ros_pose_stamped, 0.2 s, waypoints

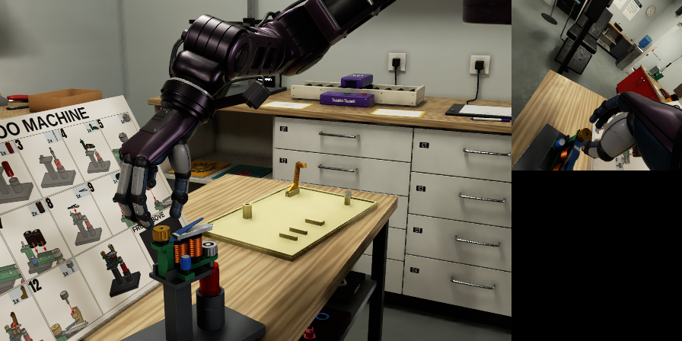R 503 76 185, 0 0 -100, 78 62 0, 27, tips 13 19 105, 20 59 105, 5 58 106, -8 34 55, -18 32 49. Base. Camera 435 683 402, -6 -96 -27, -100 7 0
pose: {position: {x: 0.5031, y: 0.0761, z: 0.1853}, orientation: {x: -0.435, y: -0.900, z: 0.000, w: 0.001}}
gripper: {position: 0.0266}
thumb: {thumb_x: 0.0125, thumb_y: 0.0194, thumb_z: 0.1045}
index: {index_x: 0.0201, index_y: 0.0587, index_z: 0.1054}
middle: {middle_x: 0.0054, middle_y: 0.0585, middle_z: 0.1056}
ring: {ring_x: -0.0081, ring_y: 0.0340, ring_z: 0.0546}
little: {little_x: -0.0180, little_y: 0.0321, little_z: 0.0488}
base: {forward: 0.0000, left: 0.0000, turn_left: 0.000}

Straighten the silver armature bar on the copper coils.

pose: {position: {x: 0.5017, y: 0.0740, z: 0.1988}, orientation: {x: -0.455, y: -0.890, z: 0.000, w: 0.002}}
gripper: {position: 0.0297}
thumb: {thumb_x: 0.0129, thumb_y: 0.0180, thumb_z: 0.1045}
index: {index_x: 0.0201, index_y: 0.0597, index_z: 0.1054}
middle: {middle_x: 0.0054, middle_y: 0.0601, middle_z: 0.1056}
ring: {ring_x: -0.0081, ring_y: 0.0340, ring_z: 0.0556}
little: {little_x: -0.0179, little_y: 0.0326, little_z: 0.0493}
base: {forward: 0.0001, left: 0.0000, turn_left: 0.000}
